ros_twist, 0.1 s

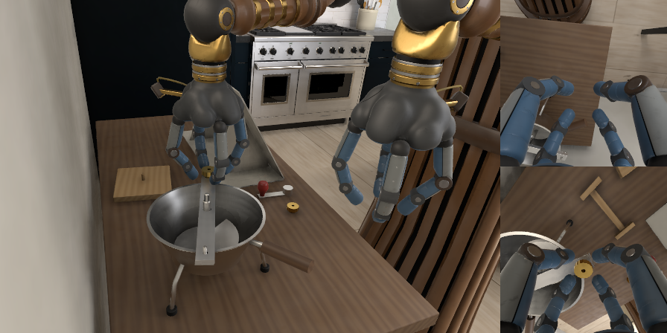R 608 -57 163, 0 0 -100, -100 5 0, 46, tips 0 -33 179, 32 -1 178, 0 33 179, -32 0 179. L 437 221 217, 0 0 -100, -71 71 0, 49, tips 0 35 179, 34 0 179, 0 -34 179, -34 0 179. Camera 841 540 508, -42 -78 -47, -89 45 6

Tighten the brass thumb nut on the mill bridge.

right_twist: {linear: {x: 0.000, y: 0.000, z: 0.000}, angular: {x: 0.00, y: 0.00, z: 0.00}}
right_gripper: {position: 0.046}
right_thumb: {thumb_x: 0.000, thumb_y: 0.000, thumb_z: 0.000}
right_index: {index_x: 0.000, index_y: 0.000, index_z: 0.000}
right_middle: {middle_x: 0.000, middle_y: 0.000, middle_z: 0.000}
right_ring: {ring_x: 0.000, ring_y: 0.000, ring_z: 0.000}
left_twist: {linear: {x: 0.000, y: 0.000, z: 0.000}, angular: {x: 0.00, y: 0.00, z: 0.00}}
left_gripper: {position: 0.049}
left_thumb: {thumb_x: 0.000, thumb_y: 0.000, thumb_z: 0.000}
left_index: {index_x: 0.000, index_y: 0.000, index_z: 0.000}
left_middle: {middle_x: 0.000, middle_y: 0.000, middle_z: 0.000}
left_ring: {ring_x: 0.000, ring_y: 0.000, ring_z: 0.000}
